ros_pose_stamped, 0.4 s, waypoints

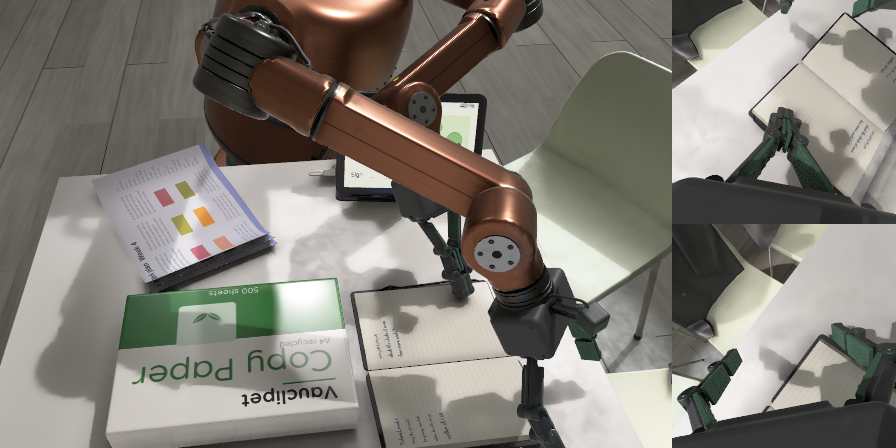R 877 -425 38, 53 8 -84, 10 -99 -3, 138. L 667 -338 32, 55 -16 -82, -29 -96 0, 0. Camera 885 -934 727, -44 58 -69, 79 61 1
right_pose: {position: {x: 0.8773, y: -0.4254, z: 0.0379}, orientation: {x: -0.959, y: -0.043, z: -0.278, w: 0.030}}
right_gripper: {position: 0.1380}
left_pose: {position: {x: 0.6669, y: -0.3377, z: 0.0324}, orientation: {x: 0.943, y: -0.138, z: 0.300, w: 0.042}}
left_gripper: {position: 0.0000}

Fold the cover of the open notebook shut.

right_pose: {position: {x: 0.8521, y: -0.3995, z: 0.1076}, orientation: {x: -0.960, y: -0.034, z: -0.274, w: 0.032}}
left_pose: {position: {x: 0.6683, y: -0.3386, z: 0.0248}, orientation: {x: 0.943, y: -0.139, z: 0.298, w: 0.043}}
left_gripper: {position: 0.0004}
